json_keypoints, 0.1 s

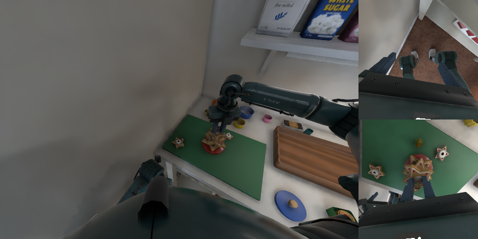R 436 -227 904, 0 1 -100, -2 -100 -1, 23. L 284 48 714, 0 -1 -100, -34 -94 1, 110. Base. Camera 110 -12 1314, 70 -10 -70, -14 -99 0
{"right": {"points": [435.4, -228.0, 1023.5, 436.0, -205.6, 903.7, 435.1, -248.7, 903.4]}, "left": {"points": [284.2, 49.0, 833.9, 262.0, -12.9, 714.3, 306.6, 109.2, 713.4]}, "base": [0.0, 0.0, 0.000]}

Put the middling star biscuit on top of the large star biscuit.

{"right": {"points": [435.0, -228.1, 1000.5, 435.9, -208.0, 880.7, 435.1, -246.3, 880.4]}}
